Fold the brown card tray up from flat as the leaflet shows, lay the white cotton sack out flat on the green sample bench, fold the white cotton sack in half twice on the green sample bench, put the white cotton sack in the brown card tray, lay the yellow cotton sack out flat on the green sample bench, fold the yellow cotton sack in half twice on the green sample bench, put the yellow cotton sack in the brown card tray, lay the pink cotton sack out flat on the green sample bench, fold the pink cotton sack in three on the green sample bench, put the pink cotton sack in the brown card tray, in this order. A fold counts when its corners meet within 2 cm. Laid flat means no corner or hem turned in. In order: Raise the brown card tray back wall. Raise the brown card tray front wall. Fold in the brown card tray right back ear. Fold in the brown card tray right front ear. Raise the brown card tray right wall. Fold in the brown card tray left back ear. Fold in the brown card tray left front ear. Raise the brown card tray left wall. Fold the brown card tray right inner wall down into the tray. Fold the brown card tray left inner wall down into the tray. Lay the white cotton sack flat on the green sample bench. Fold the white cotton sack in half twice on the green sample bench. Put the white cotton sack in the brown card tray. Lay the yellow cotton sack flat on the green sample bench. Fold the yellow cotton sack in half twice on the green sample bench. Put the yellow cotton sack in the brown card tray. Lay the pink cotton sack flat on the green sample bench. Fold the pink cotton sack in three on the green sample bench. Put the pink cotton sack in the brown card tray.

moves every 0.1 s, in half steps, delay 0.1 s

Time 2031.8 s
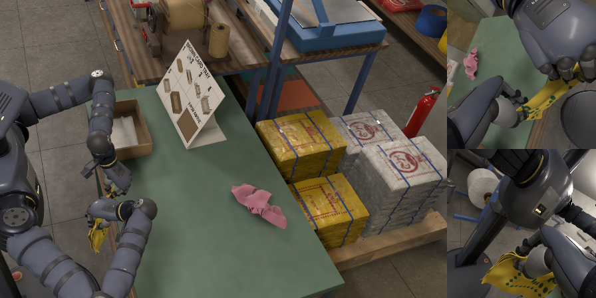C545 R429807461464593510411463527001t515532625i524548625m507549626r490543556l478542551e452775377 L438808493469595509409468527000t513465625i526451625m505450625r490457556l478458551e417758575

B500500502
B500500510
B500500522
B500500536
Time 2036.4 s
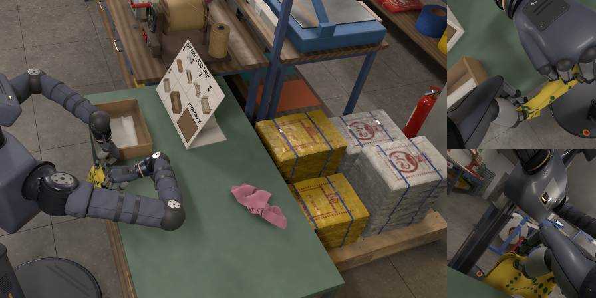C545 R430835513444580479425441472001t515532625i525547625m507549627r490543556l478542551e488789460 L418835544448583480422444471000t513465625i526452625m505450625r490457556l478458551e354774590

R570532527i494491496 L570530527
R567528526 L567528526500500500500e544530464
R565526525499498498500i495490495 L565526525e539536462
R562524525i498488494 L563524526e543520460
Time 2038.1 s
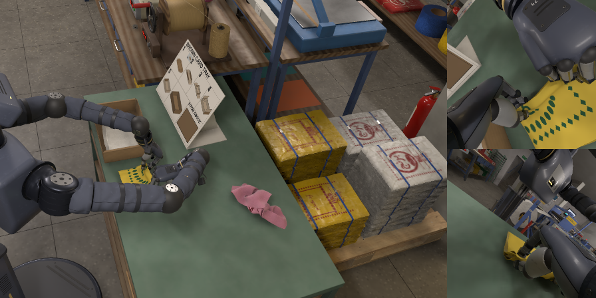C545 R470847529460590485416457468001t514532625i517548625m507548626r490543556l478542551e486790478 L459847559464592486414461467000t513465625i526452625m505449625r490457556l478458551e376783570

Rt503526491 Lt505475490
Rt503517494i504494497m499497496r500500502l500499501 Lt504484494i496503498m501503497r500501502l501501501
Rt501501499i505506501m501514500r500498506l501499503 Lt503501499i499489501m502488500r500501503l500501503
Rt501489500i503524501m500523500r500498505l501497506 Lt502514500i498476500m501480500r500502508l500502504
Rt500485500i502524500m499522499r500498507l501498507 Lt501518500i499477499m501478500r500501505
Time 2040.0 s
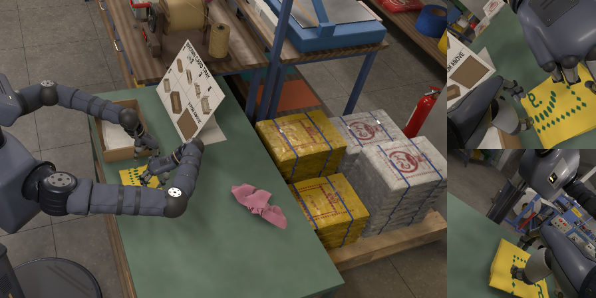C545 R468833526474596493408473473040t515519624i523574625m507575626r490540566l479539559e490781467 L456834559477597491409475466041t515481624i524426625m506425625r490459566l479461560e368777579

R501478470509542482500 L489482505503500496500
R501478470510544484500 L488484508500500496500e483486515
R498478470509544482500 L486484507500500496500
R496478471509544482500 L486484507502500495500
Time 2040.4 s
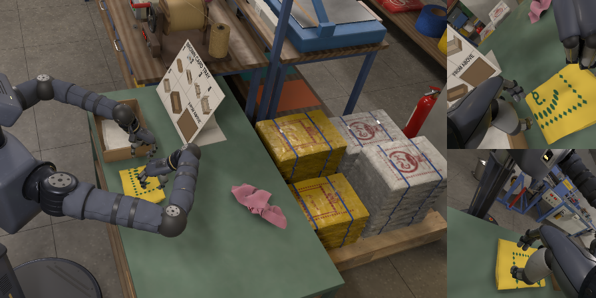C545 R468828521488599505401488503040t515519624i523574625m507575626r490540566l479539559e489776447 L453829560481598492408479465041t515481624i524426625m506425625r490459566l479461560e364774583

R497478472510544484500 L488486504502500495500
R501480475508544485500 L488488504503502496500
R506488481502546490500 L489492497500504496500
R510492488498548496500 L489494492500506496500
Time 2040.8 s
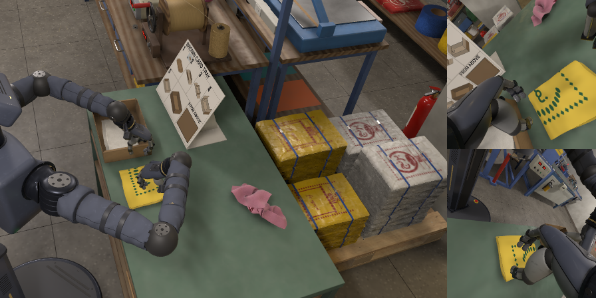C545 R469824515504599512406500535040t515519624i523574625m507575626r490540566l479539559e484771428 L451827561484599494407483466041t515481624i524426625m506425625r490459566l479461560e360773586

R512494492497548499500 L488498490500508496500
R512494492496546500500 L490500489499508494500
R512496492496548502500 L489502488499508494500
R512496492496548502500 L491500487500508496500
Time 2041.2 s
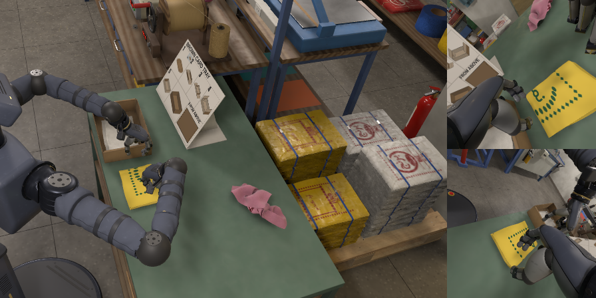C545 R471823513508599507425502566040t515519624i523574625m507575626r490540566l479539559e480769419 L449826559488599495405487471041t515481624i524426625m506425625r490459566l479461560e357773588

R512496492496548500500 L489500488500508496500
R512496492496548500500 L489500488499510494500
R512494492496548500500e486498476 L489500488499510494500
R512496494496548502500e487502480 L491500487500508496500
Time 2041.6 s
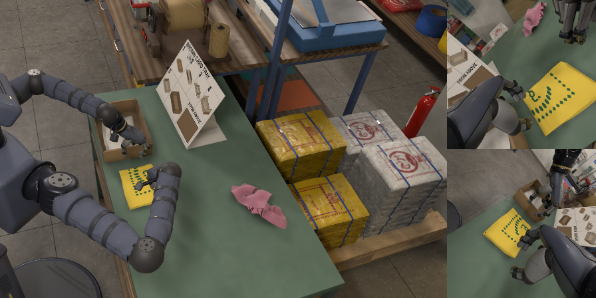C545 R474822511509600500454504589040t515519624i523574625m507575626r490540566l479539559e476767413 L447826556492600495403491478041t515481624i524426625m506425625r490459566l479461560e354775590

R512500496497548504500 L494502488500508496500
R511504499497548504500 L497502486500508496500
R510506502498548505500 L497504486498508496500
R509506504499548507500 L500504487498508496500
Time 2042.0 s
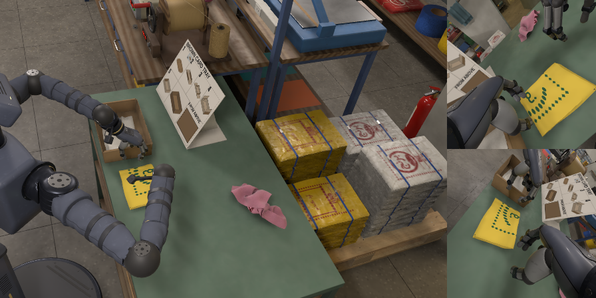C545 R476822510505600495488505599040t515519624i523574625m507575626r490540566l479539559e474767410 L446827553495600496401495484041t515481624i524426625m506425625r490459566l479461560e353776591

R509508504499548507500 L500504487500510496500
R508510503498548505500 L500504487501510497500
R508508503496548506500 L500506487499508498500
R509508504499548507500 L500504487498508496500
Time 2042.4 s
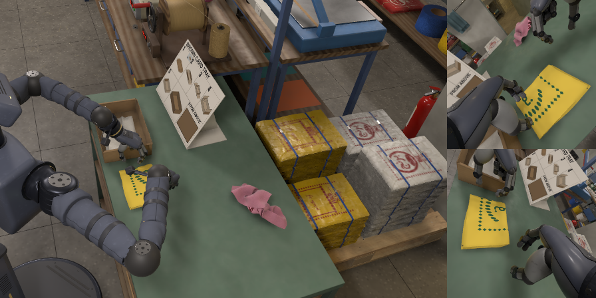C545 R478824511498600494524506597040t515519624i523574625m507575626r490540566l479539559e474767410 L446828550497600496400497491041t515481624i524426625m506425625r490459566l479461560e352777591

R509508504499548507500 L500504487500508496500
R508508503498546505500 L499504489500508496500e498500501
R507506501498538505500 L499504489499508498500
R504506500500528504500 L501502493499506498500
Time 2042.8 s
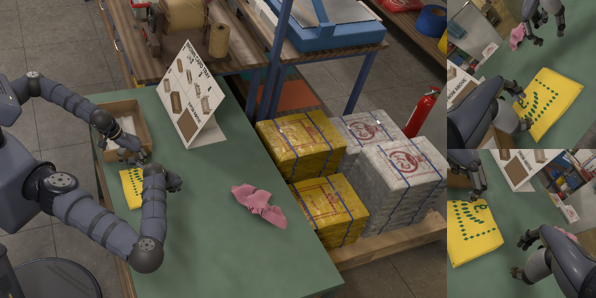C545 R480826511491599495555509583040t515519624i523574625m507575626r490540566l479539559e476768413 L446829547500600495400500497041t515481624i524426625m506425625r490459566l479461560e352778591

R503502501499516503500 L500500496
hold
R500498500499500498500
hold
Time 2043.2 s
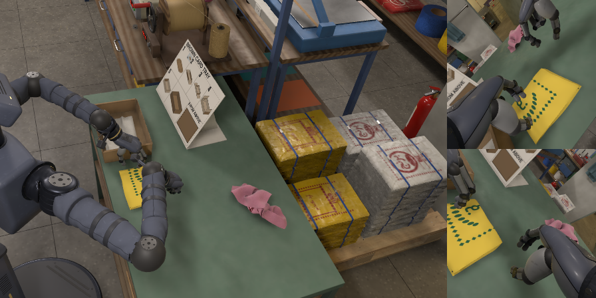C545 R480826512489599495563511577040t515519624i523574625m507575626r490540566l479539559e477768414 L446829547500600495400500499041t515481624i524426625m506425625r490459566l479461560e352779591

hold
R496510513504504503500t500498500i500502500m500502500 L513508512496496502500t500502500i500498500m500499500
R491522527506510504500 L529518526495492503500
R488536542509516504500 L544528543490488503500t500501500
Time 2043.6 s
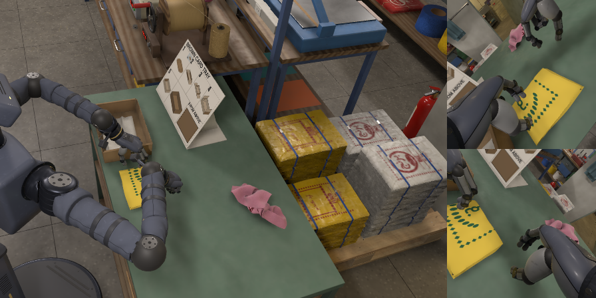C545 R480828513488599497565510576042t515518624i523575625m507575626r490540566l479539559e478768415 L447830548499600493400499497042t515482624i524425625m506425625r490459566l479461560e352779590

R484544553510522506500 L554536553487484505500
R483548556513524507500 L557540554487482505500
R485546550512520505500 L550540546489484505500
R490542532508512503500 L533536530493490504500
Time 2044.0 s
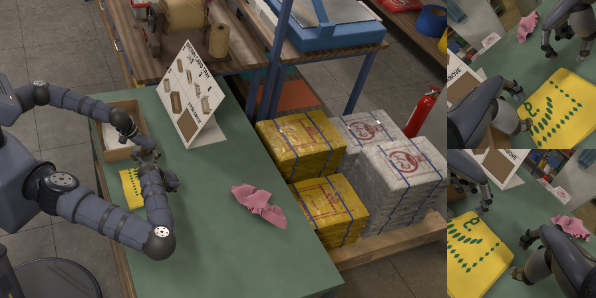C545 R477837525484598507576507565044t515517624i523576625m507576626r490540566l479539559e483773426 L459838559497599484401494486044t515483624i524424625m506424625r490459566l479461560e358784586

R494538514504506503500 L516534514e512514487
R497536504 L505536504499498498500e504514494
R498534501 L498534501
R497528499 L498528501
